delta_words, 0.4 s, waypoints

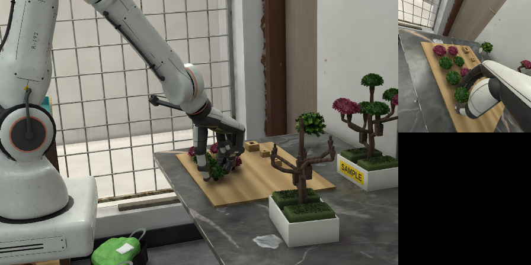R 17 504 1423, 0 100 0, 64 0 77, 49, tips 21 28 177, 34 98 178, 9 99 178, -14 57 94, -30 55 84. Base. Camera 544, -1 27 96, 100 6 0

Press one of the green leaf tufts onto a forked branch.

R right 12 up 32 near 12 close 18t501515497i499495498m499493498r500500496l501501496 B500500500
